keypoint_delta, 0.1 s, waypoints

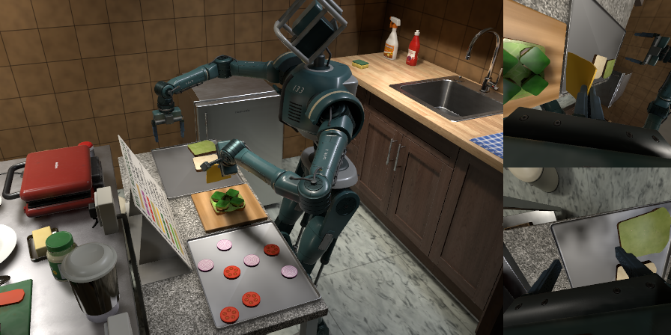R -347 822 1596, 0 100 0, 92 0 40, 100. L -109 765 1275, -26 65 72, -22 -76 61, 2. Base. Camera 915, 0 52 85, 100 0 0

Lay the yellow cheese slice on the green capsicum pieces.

R501500500499499501500500498 L515504466501497503503503497 B500500500
